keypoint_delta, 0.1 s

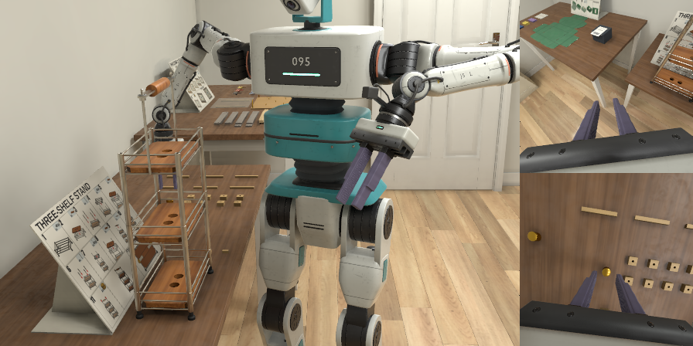R -351 661 1937, 0 100 -1, 99 0 -11, 44. L 162 408 1066, -52 77 -38, -60 0 80, 32. Base. Camera 729, -1 31 95, 100 4 0

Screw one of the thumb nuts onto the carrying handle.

R500506499504499499495499500 B500500500
